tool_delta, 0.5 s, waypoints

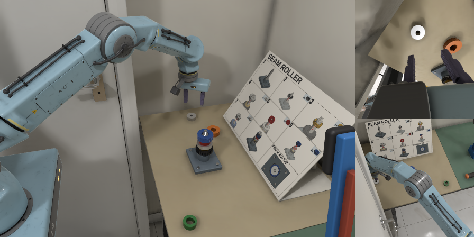R 36 569 887, 0 100 0, 96 0 -28, 49. Base. Camera 668, 0 60 80, 100 0 0

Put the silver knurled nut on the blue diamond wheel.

R514493551500500479500 B500500500
